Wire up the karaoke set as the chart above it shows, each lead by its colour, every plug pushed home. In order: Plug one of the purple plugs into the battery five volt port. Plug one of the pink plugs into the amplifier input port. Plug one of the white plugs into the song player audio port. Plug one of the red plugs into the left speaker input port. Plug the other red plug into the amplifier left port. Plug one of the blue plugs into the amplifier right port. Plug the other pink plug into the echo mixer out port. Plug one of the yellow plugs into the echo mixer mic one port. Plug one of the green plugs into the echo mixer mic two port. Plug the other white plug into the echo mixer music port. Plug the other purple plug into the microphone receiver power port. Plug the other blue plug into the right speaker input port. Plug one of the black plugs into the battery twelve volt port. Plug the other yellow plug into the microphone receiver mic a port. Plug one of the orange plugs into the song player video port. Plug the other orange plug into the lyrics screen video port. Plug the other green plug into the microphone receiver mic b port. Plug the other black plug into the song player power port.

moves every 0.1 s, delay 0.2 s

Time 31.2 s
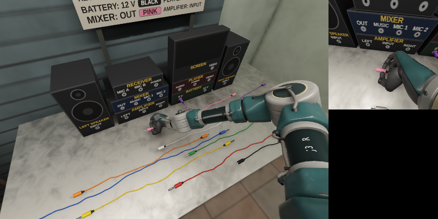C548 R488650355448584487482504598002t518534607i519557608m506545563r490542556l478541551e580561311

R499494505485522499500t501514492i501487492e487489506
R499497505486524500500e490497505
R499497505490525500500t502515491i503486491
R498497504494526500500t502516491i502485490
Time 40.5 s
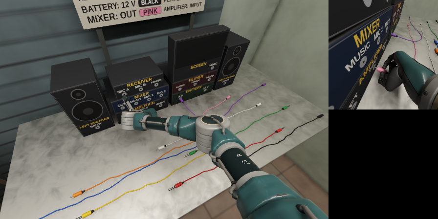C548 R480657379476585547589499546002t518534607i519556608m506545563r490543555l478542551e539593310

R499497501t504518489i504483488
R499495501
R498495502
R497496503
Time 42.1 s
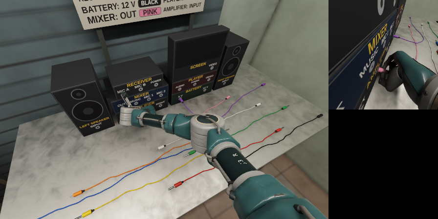C548 R478656383477585546589499546002t516534606i518557608m506545563r490543555l478542551e535592311

R498498503t504516491i504483489
R499498501t502508497i502492496
R499498500t500499500i500499500
R499498499i500501500
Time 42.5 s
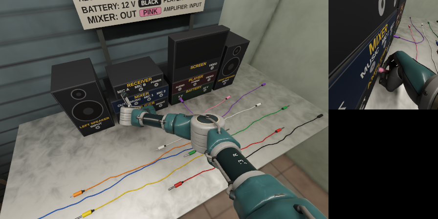C548 R478655383477585547589499546002t515534606i518557609m506545563r490543555l478542551e535592310

R500495496t500498501i499502500
R503490491500499500500t500497500i499502500e510493505
R506485484500498500500t500496500i500503499e520492505
R510481477500496500500t501494501i499508499m500499505r500498504l500499504
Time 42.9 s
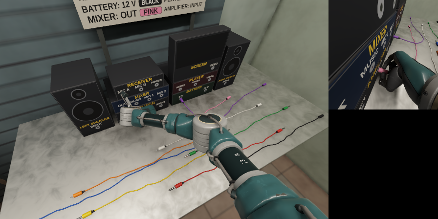C548 R479653381476585547588499547005t515532606i518560609m506545563r490543555l478542551e539591311

R515479470499490501500t501497500i499507499m500499506l500499503
R519479467497485503500t502499500m500500506r500498507l501498505
R520484470494481506500i500501500m500500506r500500504l500500503e557487496
R518490476491479508500t501500500m500500505r500500504l500500503
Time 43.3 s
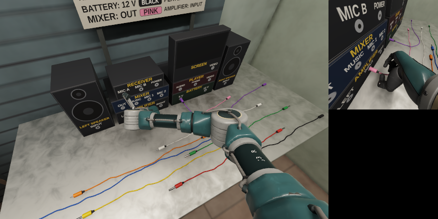C548 R485645369468585541581502558013t516527606i517567608m506544568r490541560l478540554e556588312

R516494481489479509500m500500504l500500502
R515496483489478510500r500500502
R515497483490477508500r500500502l501500501
R516497482492476506500l501500501e538484485
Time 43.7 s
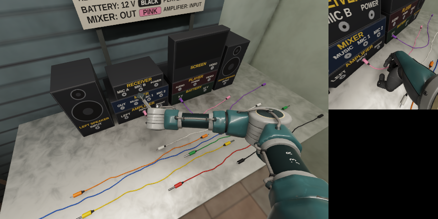C548 R491642359448584516558521579013t517527606i517567608m506544574r490541564l478540558e579583307

R515497481496475504500r500499501e534483485
R515498481499475502500l500499501
R515500480503475501500
R514501480507476501500
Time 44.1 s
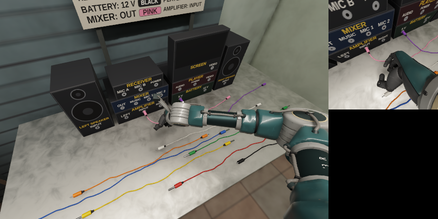C548 R498641351442581490525529592013t517527606i517567608m506544574r490540566l479539559e593576300

R513504480510477500500
R511505480513478501500
R509507482513480502500
R508509484512482502500
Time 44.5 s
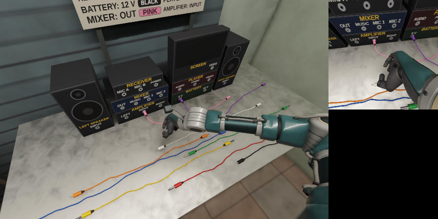C548 R504642342447583482491515598013t517527606i517567608m506544574r490540566l478539559e603575292

R507514488510484501500e507495494
R505517493507486501500e501494501
R502517497503490500500
R500515498501494500500
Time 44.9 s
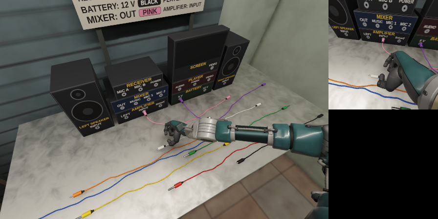C548 R507648338450584482467500594013t517527606i517567608m506544574r490540566l478539559e606573289

R499508499500497500500
R500502499500499500500
hold
R499500498
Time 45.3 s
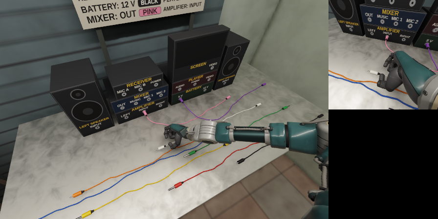C548 R508652337451585479461500592013t517527606i517567608m506544574r490540566l478539559e605573291

hold
hold
R496504498500499500500
R491508496500498500500
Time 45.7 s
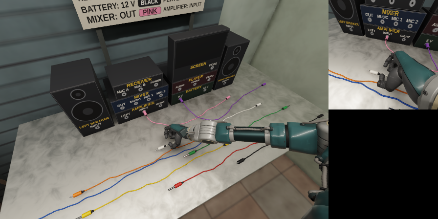C548 R507652337451585480461500592013t517527606i517567608m506544574r490540566l478539559e605573291

R487512494500498500500
R485515494500497500500
R488517494
R492516496500499500500
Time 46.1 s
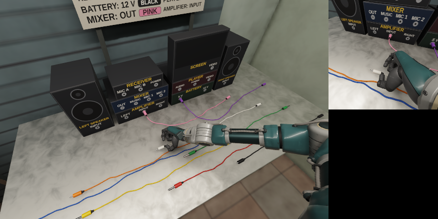C548 R503657335451584477458500591013t517527606i517567608m506544574r490540566l478539559e601577293

R496512497
R497507498
hold
hold
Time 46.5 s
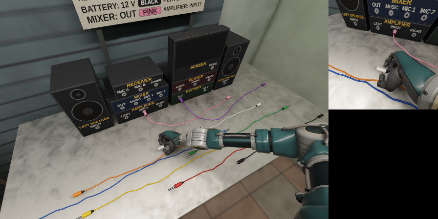C548 R501663334451584477457500590013t517527606i517567608m506544574r490540566l478539559e599582293

hold
hold
hold
Rm499499501
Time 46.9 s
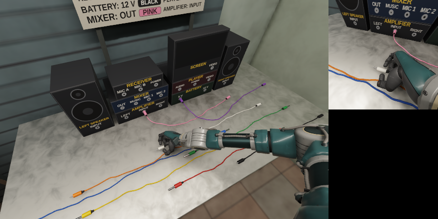C548 R501663335452584477457500590013t517527606i517567608m506544574r490540566l478539559e599582293

hold
hold
hold
hold
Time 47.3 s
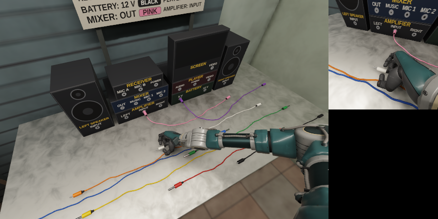C548 R501663335452584477457500590013t517527606i517567608m506543575r490540566l478539559e599582293

Rt500505500i500495500m501501500
hold
Ri501495500
Ri501494500
Ri501495500
Rt500502500i501494500
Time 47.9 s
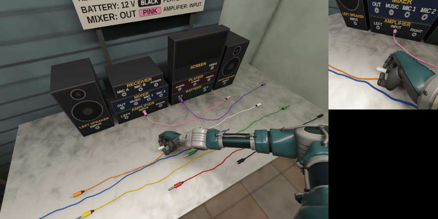C548 R501663334452584477457500590006t518532606i518562608m507544574r490540566l478539559e599582293

Rt500501500i500499499
Rt500505497i501494496m500500499r500500499l501500499
Rt501512494i502488493m500500497r500500497l501501498
Rt501516492i503484491l501500497
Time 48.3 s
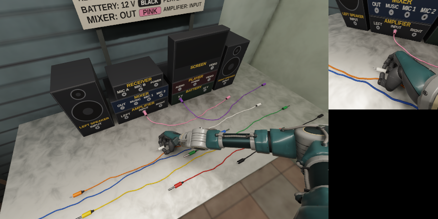C548 R501663335452584477457500590004t518532607i519558608m507544574r490540566l478539559e599582293

Rm500500497r500500497l501500497
Rm500500497r500500497
Rm500500497r500500497l500500498
Rt501516491i503484490m500500497r500500497l500500498
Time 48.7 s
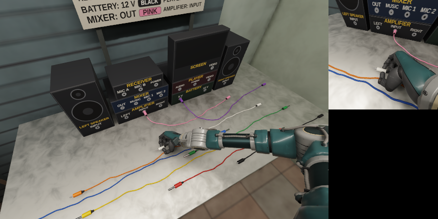C548 R501663335451584477457500590002t518534606i519556608m507544571r490540562l479539556e599582293

hold
Rm500500497r500501497l500501498
R499498499t501514492i502486491m500500497
R499492499t500509495i501490494m500500497r500501498l500501498
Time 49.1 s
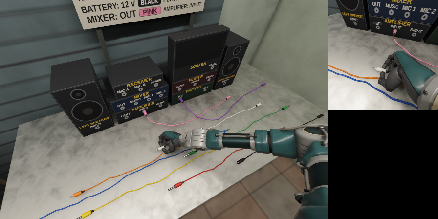C548 R501663335451584477457500590002t518534606i519556608m507544567r490540559l479539554e599582293

R498482499501502500500t501507497i501491496m500500497r500501498
R499472500501505500500m500501498l500501499
R502468502500511499500r499501499e512496490
R507468510500517499500t501508496r499502499l500501500e512500487
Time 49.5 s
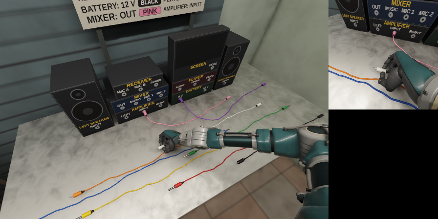C548 R501657334451584479459499591002t518534607i519556609m507544563r490541557l478540551e602581291

R514470519500522500500t501509495i501491494e510503487
R520474529500525500500t501510495i501490494
R522480534500527500500t501511494i501489493
R523485536500527499500t501512493i502488492
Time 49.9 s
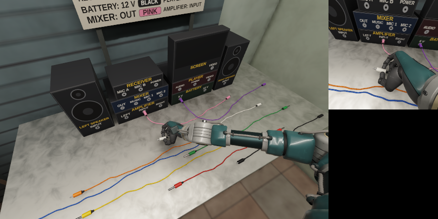C548 R505644341447585492486500599002t518534607i519556609m507545563r490543556l478542551e606581286

R524489536500527499500t501514493i503486492
R525493535500527499500t501515492i503485491
R525496534500527499500t502516491i504484490e491504508
R524496534501526499500e488503511
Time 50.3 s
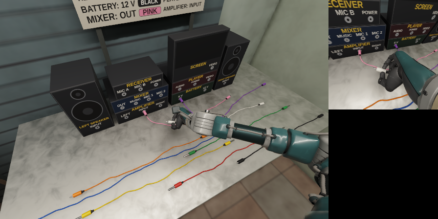C548 R516638358449585513526500597002t517534607i519556609m507545563r490543556l478542551e604584287

R523495534501526499500e485504513
R523493534500527499500e482504516
R520492536500527500500e477504519
R513494538500525500500e470504523
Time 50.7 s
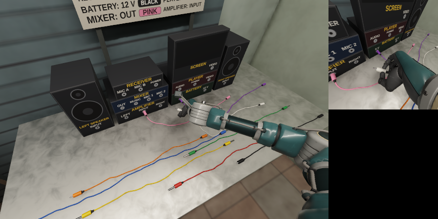C548 R528636374459585532561500579002t518534607i518556609m507545563r490543556l478542551e598585292

R505496538500521499500e465502525
R497500535500517499500
R492502528500513499500
R490503519500508499500
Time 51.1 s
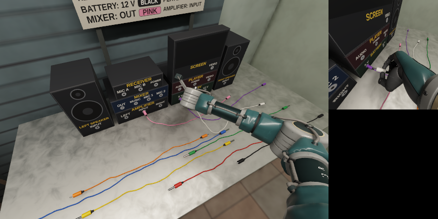C548 R533634391472586544585500553002t518534607i518556609m507545563r490543556l478542551e584586302

R493502510500504499500
R497500503
hold
R499499499501500500500
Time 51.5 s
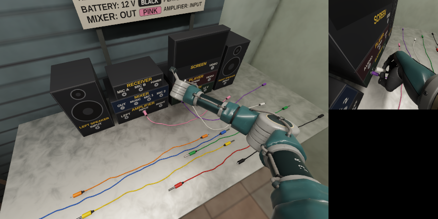C548 R531636398478586546590500544002t518534607i518556609m507545563r490543556l478542551e576587306

hold
hold
R498501501500501500500
R497502504500502500500
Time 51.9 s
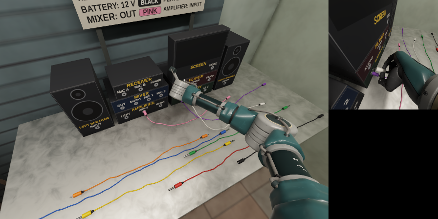C548 R531636398478586547590500544002t518534607i518556609m507545563r490543556l478542551e576587306

R497501504501503500500
R497500504
R498500503
R498500503
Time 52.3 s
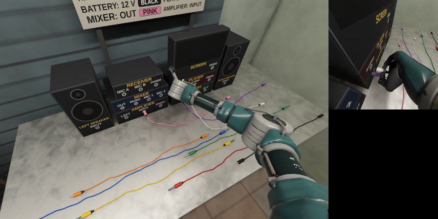C548 R530636400479585548591499541002t518534607i518556609m507545563r490543556l478542551e573588307

R498500503
R498499502
hold
R498500501t502514492i503486491
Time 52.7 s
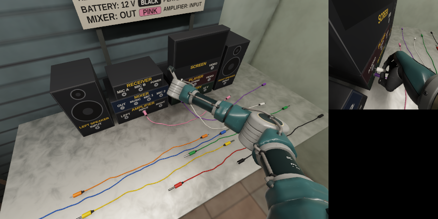C548 R530637402479585548591499541002t517534607i518556609m507545563r490543556l478542551e572588307

R499500500500501500500t501510495i502490494
Rt501508496i502491495
Rt501510495i502490494
Rt502513493i503487492
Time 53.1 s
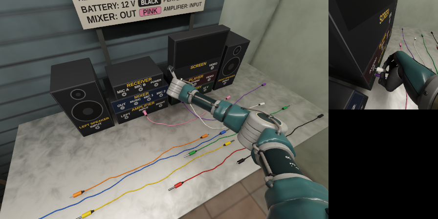C548 R529637402479585548592500540002t517534607i518556609m507545563r490543556l478542551e571588308

R498498500t502516491i503484490
R498496500t502518489i504483488
R497497501t502519489i504482488
R496498502
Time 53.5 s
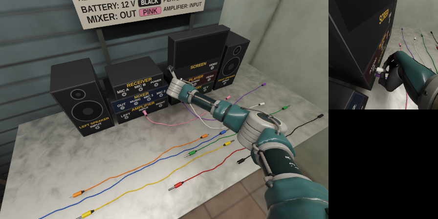C548 R529636402480585548592499540002t517534607i519556609m507545563r490543556l478542551e571588308

R495498503
R494498504
R493498504
R492498505
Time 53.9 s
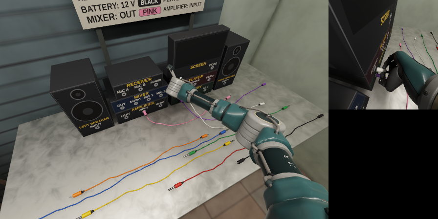C548 R528636403480585548592499540002t516534606i518556609m507545563r490543556l478542551e569588308

R492498505
R491499506
R491499507
R492499506
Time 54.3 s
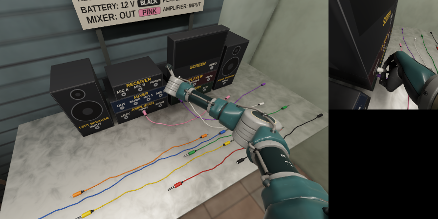C548 R527636405480585548592499539001t515534606i518557609m507545563r490543556l478542551e566587310

R492499506
hold
hold
hold
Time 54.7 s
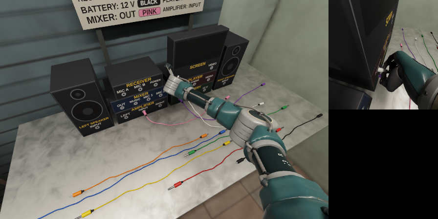C548 R526636407480585548592499539001t513535605i518557609m507545563r490543556l478542551e565587311

R494500502t503509496i502489494
R495499500t501500500i500499500
R495500499t500499500i500501500e502497501
R495500498t500498501i500501500
R498496494t500497501i500500499
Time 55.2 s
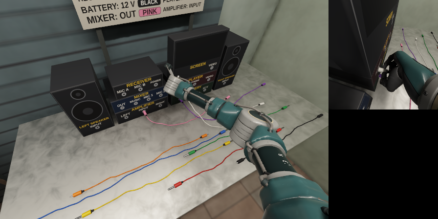C548 R526636406480585549592499539002t513535605i518559609m507545563r490543556l478542551e566587310

R501490489500499500500t500496500i500500499
R506483483500497500500t501493500i499507498m500499504r500499504l501498502
R511479477500495500500t502495500m500499506l501497503
R515478468500490500500t503498501i500505499m500500506r500498507l500498505
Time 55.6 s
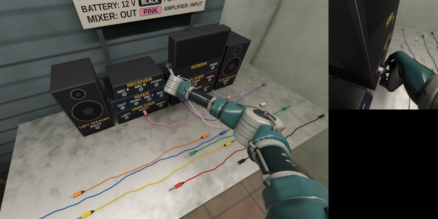C548 R527633403479585548591499541008t513531606i518562609m507545563r490543556l478542551e572585308

R515481458500485500500i500500499m499500506e552491475
R510491448500479500500t502500500i500499500m499500505r500501503l501500503e554492468
R502503441499475500500m500499504r500500502l501500502e550495463
R496510440499474500500m500500502r500500502e545496461
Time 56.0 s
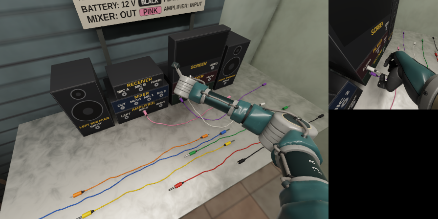C548 R533625388471585544583499556014t516527607i517567607m506544571r490541563l478539556e593583298

R494512442500474501500l500500502e538494462
R493514443500474501500e534492462
R493515442499473500500r500499501e531490462
R493515441499473500500e527489463
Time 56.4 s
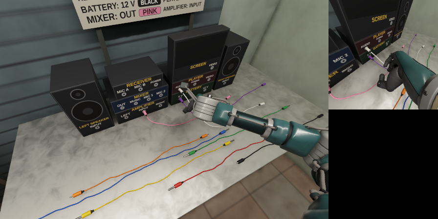C548 R531629363457585530556499583014t517527606i517567608m506544574r490541565l478539559e610580282

R494515440500474500500e524487464
R495515440500474501500e521485465
R495514440500473501500e518483467
R494513440499473500500
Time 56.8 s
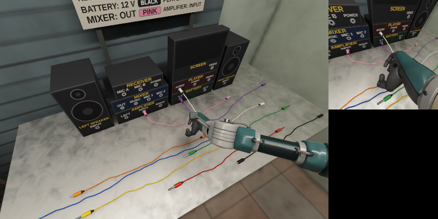C548 R529635337449585512521499598014t517527606i517567608m506544574r490540566l478539559e620575267

R493513442499474500500
R493515447500475501500
R494518453500477501500
R495521463500480500500
